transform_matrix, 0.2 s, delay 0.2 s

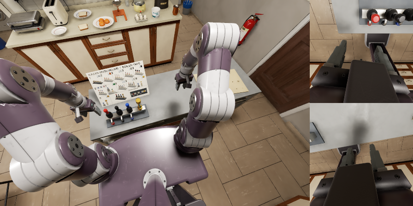R 394 -308 1076, 0 1 -100, 1 -100 -1, 40. L 345 261 1096, 0 0 -100, -17 -99 0, 70. Base. Camera 4 -18 1713, 45 -13 -89, -27 -96 0
right matrix: 1.000 0.006 -0.002 0.394 0.006 -1.000 0.005 -0.308 -0.002 -0.005 -1.000 1.076; gripper: 0.040
left matrix: 0.985 -0.171 -0.002 0.345 -0.171 -0.985 -0.001 0.261 -0.002 0.001 -1.000 1.096; gripper: 0.070
base: 0.000 0.000 0.000

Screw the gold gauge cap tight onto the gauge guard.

done
